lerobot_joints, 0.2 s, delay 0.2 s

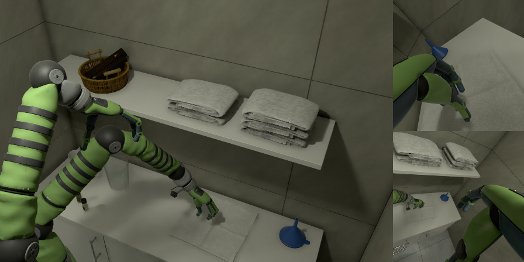R joints -84 26 -30 44 -29 105 41, 355 69 755, 0 0 -100, 100 0 0, 118, tips 15 -28 141, 23 110 144, 6 110 144. L joints -5 45 -26 96 -102 -33 57, 708 266 75, 9 -7 -99, -73 67 -11, 36, tips 15 -15 147, 23 -66 144, 6 -66 143. Torso joints 529. Camera 307 -749 1414, 27 74 -62, 94 -34 0
{"right_j1.pos": -84.3, "right_j2.pos": 26.1, "right_j3.pos": -30.1, "right_j4.pos": 43.8, "right_j5.pos": -29.2, "right_j6.pos": 104.6, "right_j7.pos": 41.0, "right_grip.pos": 100, "right_thumb_x.pos": 15.1, "right_thumb_y.pos": -27.7, "right_thumb_z.pos": 140.8, "right_index_x.pos": 23.2, "right_index_y.pos": 110.2, "right_index_z.pos": 143.8, "right_middle_x.pos": 6.2, "right_middle_y.pos": 110.4, "right_middle_z.pos": 143.8, "left_j1.pos": -4.9, "left_j2.pos": 45.3, "left_j3.pos": -25.5, "left_j4.pos": 96.4, "left_j5.pos": -102.4, "left_j6.pos": -33.5, "left_j7.pos": 57.1, "left_grip.pos": 31, "left_thumb_x.pos": 14.8, "left_thumb_y.pos": -15.0, "left_thumb_z.pos": 146.5, "left_index_x.pos": 23.0, "left_index_y.pos": -66.4, "left_index_z.pos": 143.5, "left_middle_x.pos": 6.0, "left_middle_y.pos": -66.5, "left_middle_z.pos": 143.5, "t1.pos": 529.5}

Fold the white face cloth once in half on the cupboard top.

{"right_j1.pos": -84.2, "right_j2.pos": 26.1, "right_j3.pos": -30.1, "right_j4.pos": 43.8, "right_j5.pos": -29.2, "right_j6.pos": 104.6, "right_j7.pos": 41.0, "right_grip.pos": 100, "right_thumb_x.pos": 15.1, "right_thumb_y.pos": -27.7, "right_thumb_z.pos": 140.8, "right_index_x.pos": 23.2, "right_index_y.pos": 110.1, "right_index_z.pos": 143.8, "right_middle_x.pos": 6.2, "right_middle_y.pos": 110.4, "right_middle_z.pos": 143.8, "left_j1.pos": -5.8, "left_j2.pos": 35.3, "left_j3.pos": -27.1, "left_j4.pos": 114.8, "left_j5.pos": -102.7, "left_j6.pos": -30.4, "left_j7.pos": 46.8, "left_grip.pos": 31, "left_thumb_x.pos": 14.6, "left_thumb_y.pos": -14.6, "left_thumb_z.pos": 146.2, "left_index_x.pos": 23.0, "left_index_y.pos": -67.2, "left_index_z.pos": 143.5, "left_middle_x.pos": 5.9, "left_middle_y.pos": -66.1, "left_middle_z.pos": 143.5, "t1.pos": 529.5}
